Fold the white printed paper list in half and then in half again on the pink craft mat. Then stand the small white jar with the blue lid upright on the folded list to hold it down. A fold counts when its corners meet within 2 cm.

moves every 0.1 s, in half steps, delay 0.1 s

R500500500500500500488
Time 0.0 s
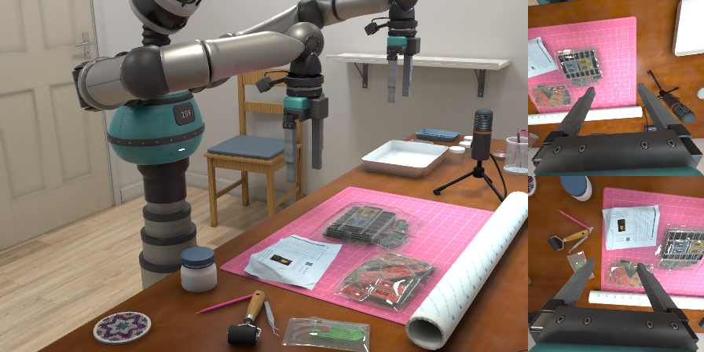C517 R517582510500600500556500583080e452530492 L579564602500600500556500583080e530515647

R497508492504514502500 L491506493498494504500
R492520481510538503473 L478514480497484508500
R487530473517556504500 L460524462495472515500
R487534469519564506477 L444534447494460521500
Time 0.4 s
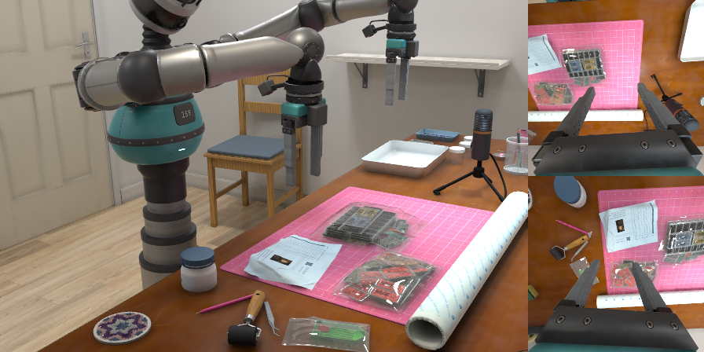C517 R515586507499600507575496566053e449532490 L574567597494600497546505589080e531516647

R489534467521566506500 L433542436495452527500
R489534469521566504479 L429544433493448529500e507512491
R489534469519566504500 L426544429491446529500e506512497
R491532471519566506480 L426544429491444529500e506516501
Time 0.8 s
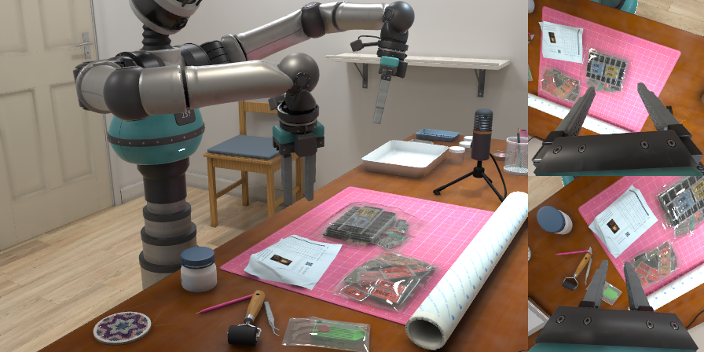C517 R512593500503598522598493520023e443538486 L559576583477596487507516599080e532519645

R493532473519566506500 L428546429491444529500e506520503
R494532477519566506486 L430544427491446529500e505522506
R494536479517560504500 L430542427491446529500e507530507
R496546478511548505500 L432544428491444529500e507534509
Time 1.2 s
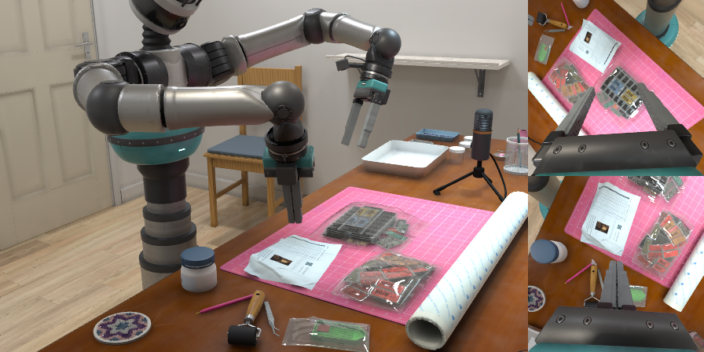C517 R511600495511594531597497476000e438542484 L545585569466590471469518593080e533523645

R498560484501530506500 L432544428491444529500
R499574492492512505500 L434542426489446529500
R502570500490502503500 L441538432489444529500
R502558504490500503500 L452534443491442531500
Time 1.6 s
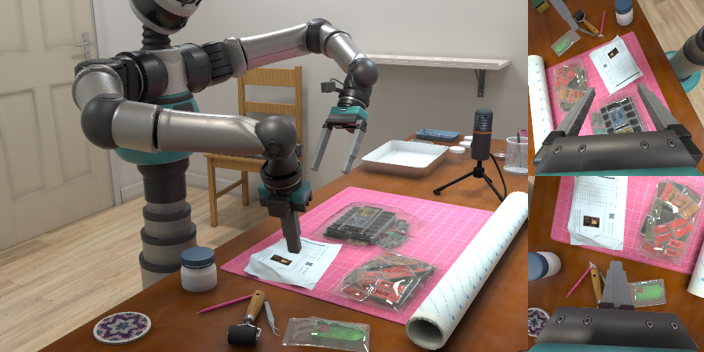C517 R511615492513595528591500458000e437549484 L529596551464577448426510566080e535530646

R502534504492500503500 L459532450491450527500e504522500
L463536452490464519500
R500502500 L463546453491478513500
R500500500 L465556455493492507500
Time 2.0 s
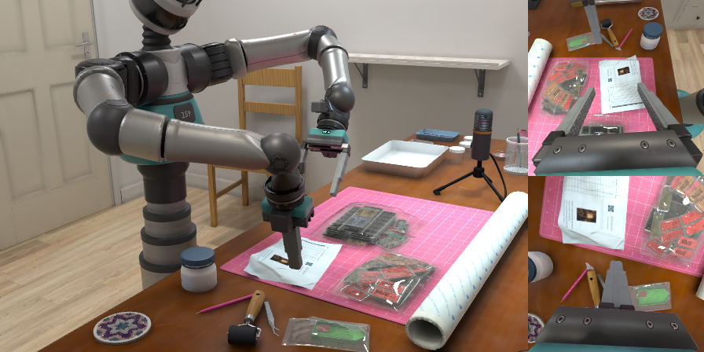C517 R511620493512596525591500458000e438550484 L520604540469568434409500542080e536535641

L472566459492498503500
L480570464492500503500
L487564471492500503500
L492550479492500503500
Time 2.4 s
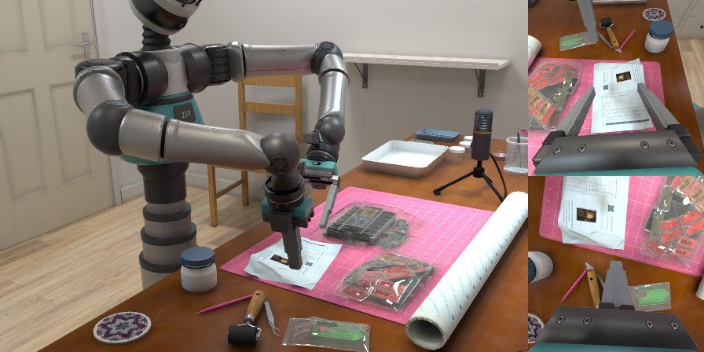C517 R511620493512596525591500458000e438550484 L515617533468564430409500542080e538543634

L495530486
L497512494498500500500
L500502500
hold
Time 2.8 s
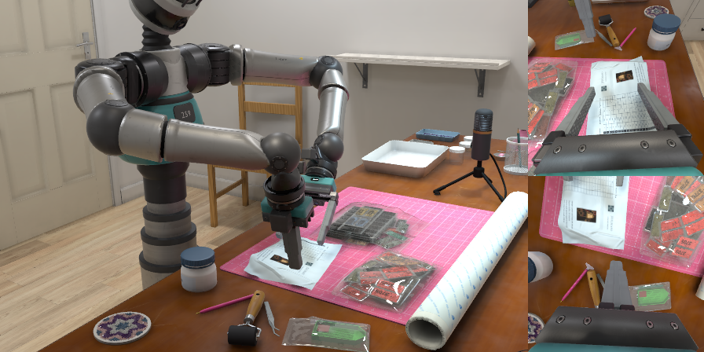C517 R511620493512596525591500458000e438550484 L514623530467562428409500542080e538552632

hold
R500504500 L500502500
R500508500498500502500 L500506500
R500510500496500502500 L498510502
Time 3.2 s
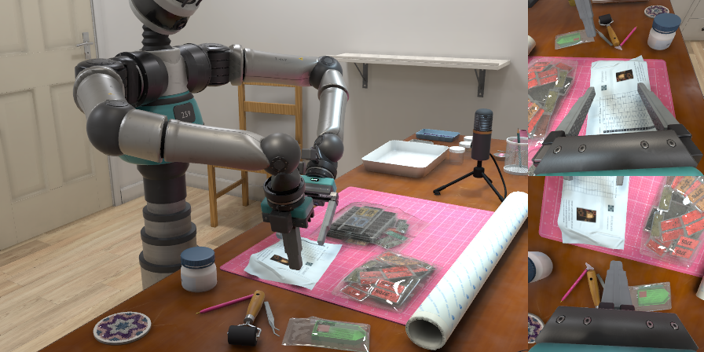C517 R511621493511596524591500458000e438551484 L514623531467562428409500542080e538552632

R500512500496500502500 L498510502
R498512502 L500510502500502500500
R498510502496500500500 L500510502
R500510500496500500500 L500512504
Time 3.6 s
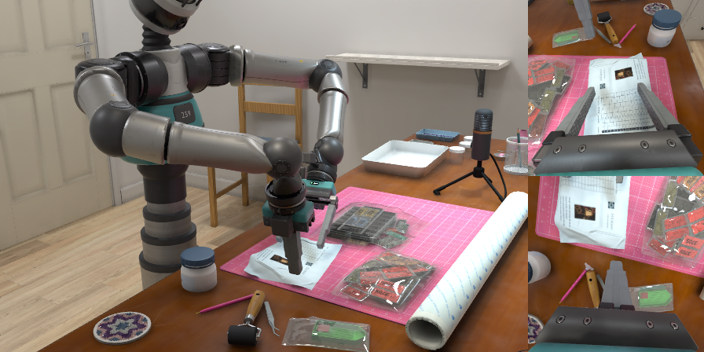C517 R511623493510597522591500458000e439551485 L514626531466562429410500543080e537554632

R500512500496500502500 L498510502
R498512500496502502500 L498510502
R498512502496502502500 L498510502
R498512502496500502500 L500510502
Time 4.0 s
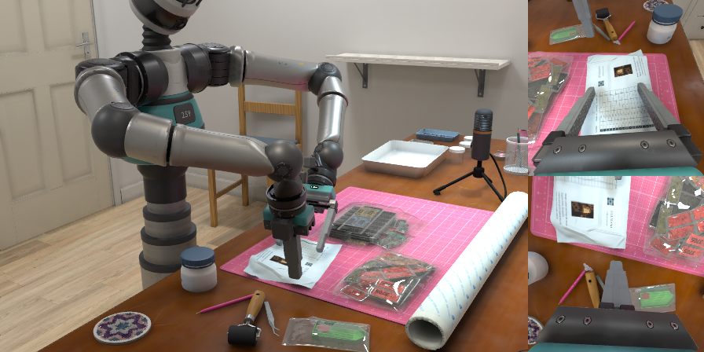C517 R510625493509598519590500457000e439552485 L513628532466562429410500543080e537556632

R500512502496500502500e504494502 L502512500
R500510500 L500512500
R500510500496500500500 L498510500
L500510500
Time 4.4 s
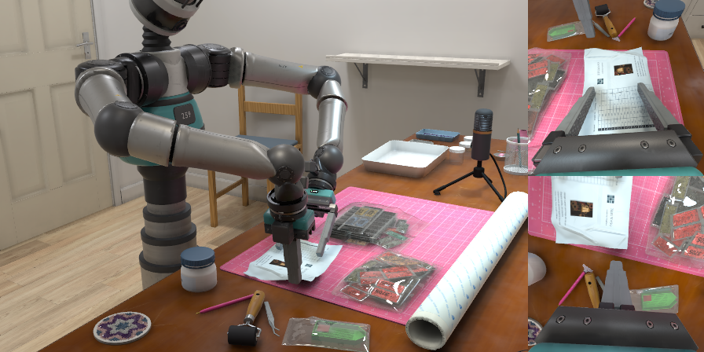C517 R510628493508598516590500457000e441551485 L513630532466562429410500543080e537558632

R500504500 L500512500
L500510500
L500510500
R500500500 L500500500
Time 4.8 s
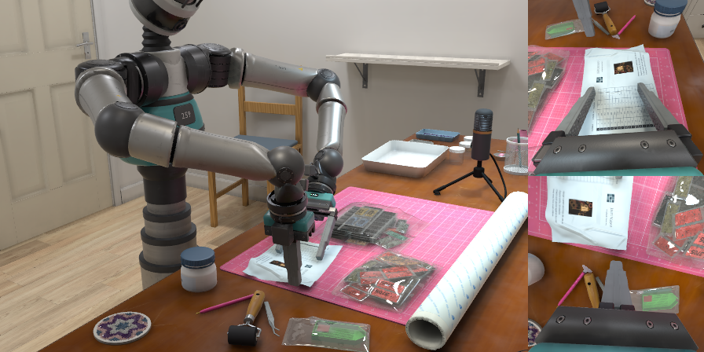C517 R510629493508598516590500457000e441552485 L513632531466561429410500543080e536560632

hold
hold
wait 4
R500502500
R500508502
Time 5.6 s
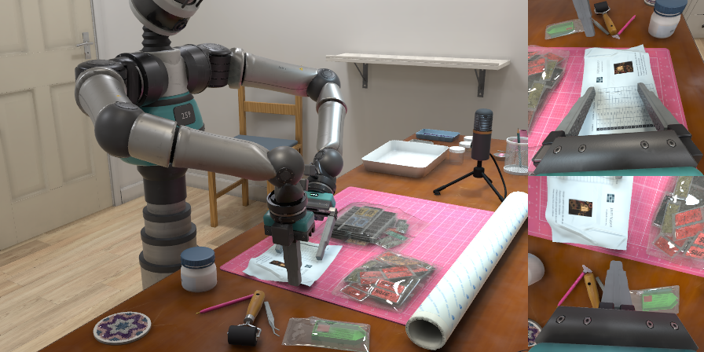C517 R510629493508598516590500457000e441552485 L513632532466562429410500543080e537560632

R500512502
R500512502
R500510502
R500510502
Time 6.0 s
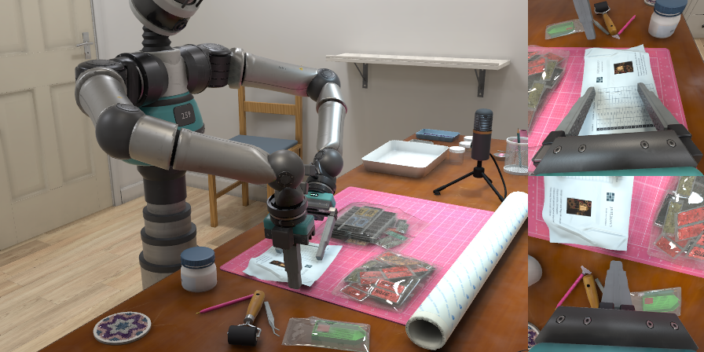C517 R510631494508598516590500457000e441553486 L513632532466562429410500543080e537560632

R500512502
R500512500
R500510500
R500510500
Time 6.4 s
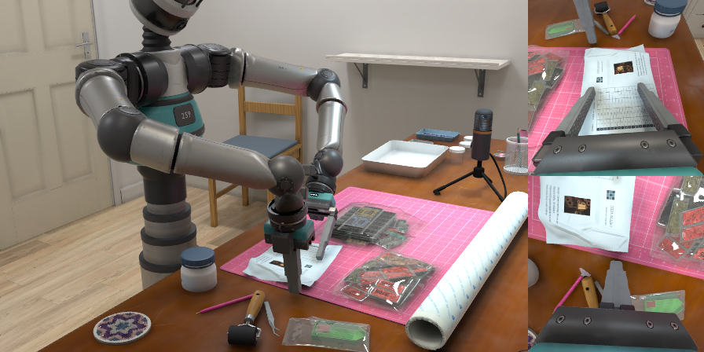C517 R510633494508598516590500457000e441554486 L513632531466562429410500543080e537560632

R500512500
R500512500
R500510500
R500500500
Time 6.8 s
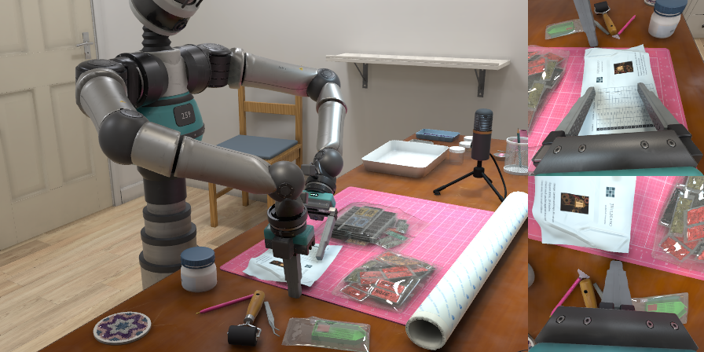C517 R510635494508598516590500457000e442555486 L513632532466562429410500543080e537560632

hold
hold
hold
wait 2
R503498506494502505500 L500504500
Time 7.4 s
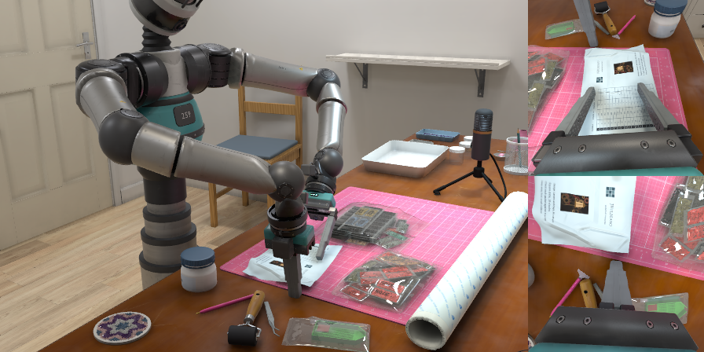C517 R510635494508598516590500457000e442555486 L513632532466562429410500543080e537560632

R507496513489502507500 L500508500
R510494519494500503500
R510498519504500498500
R507498513517500492500
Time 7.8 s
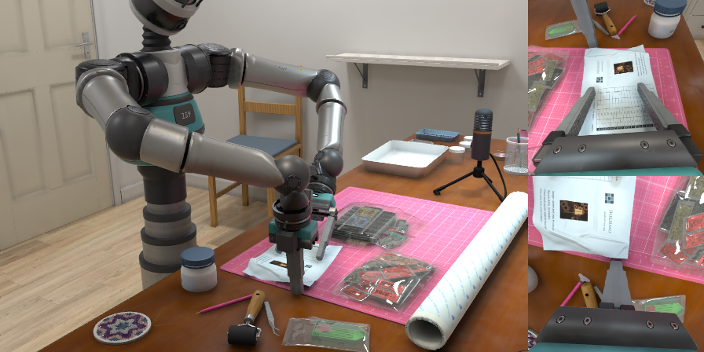C517 R512634497506599512590500457000e444554487 L513632531466561428410500543080e536560632

R505498510527500487500
R502498504531500487500
R502496504531500485500
R502494504531500485500
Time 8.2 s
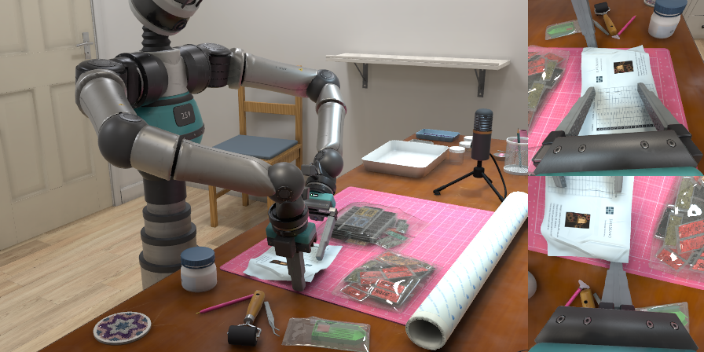C517 R513634499514594531590501457000e439558486 L513632531466561428410500543080e536560632

R500494502531500485500
R502496504531500485500
R502494504531500485500
R503494506531498485500
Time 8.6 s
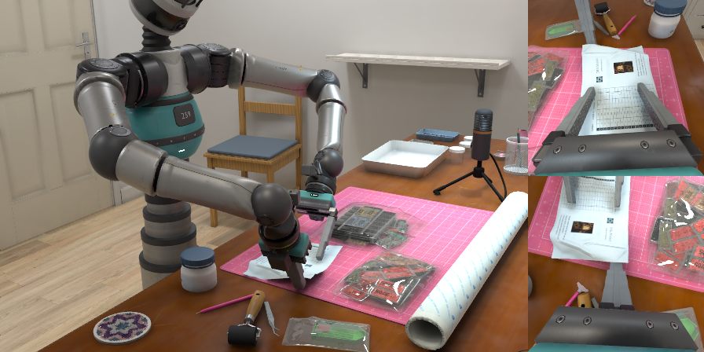C517 R513633500524582551590501457000e436564486 L513632531466561428410500543080e536560632

R505494508529500485500
R507496513519500490500
R508498517508500497500
R505500512502500500500
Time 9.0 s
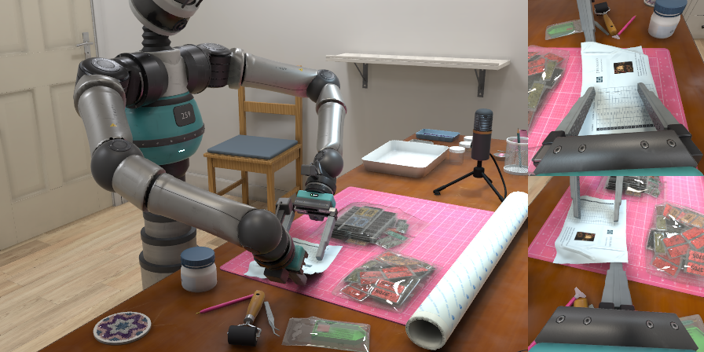C517 R514632501530570564590500457000e437568488 L513632531466561428410500543080e536560632

hold
hold
hold
R491500509500500500516
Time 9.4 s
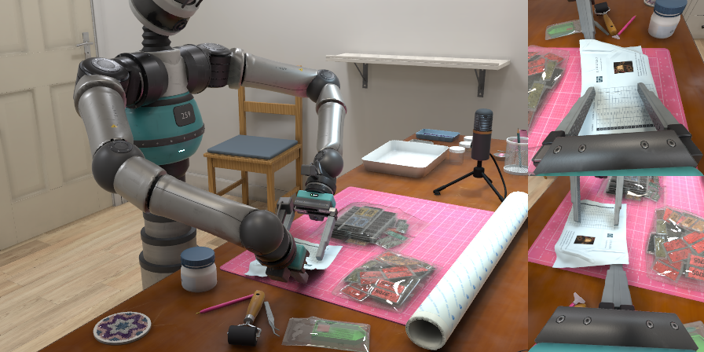C517 R514632503531570565590500457000e437568488 L513632531466561428410500543080e536560632

R482500518500500500532
R478500520
R478500520500500500536
R478500520
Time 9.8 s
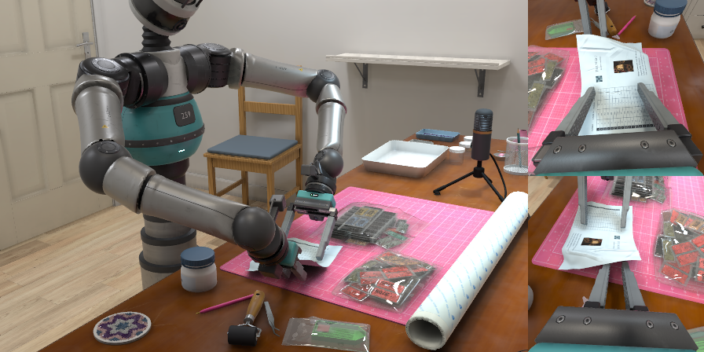C517 R511631507531570565590500457026e432568486 L513632531466561428410500543080e536560632

R480500520500500500529
R486500524
R491500527500500502516
R497500532
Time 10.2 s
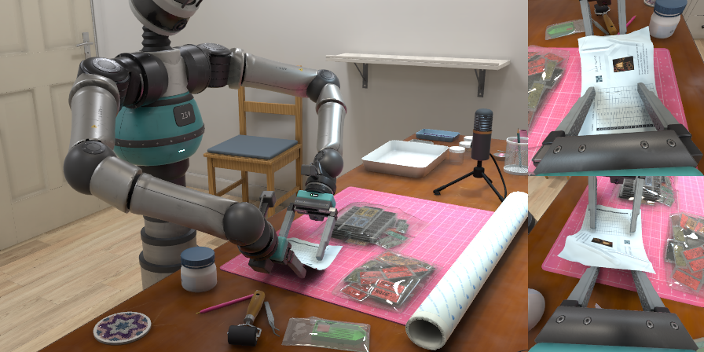C517 R507631512531570565590500457062e426567485 L513632531466561428410500543080e536560632

R505498534
R509494531
R511490529498500500500e508488497
R511488529496500500500
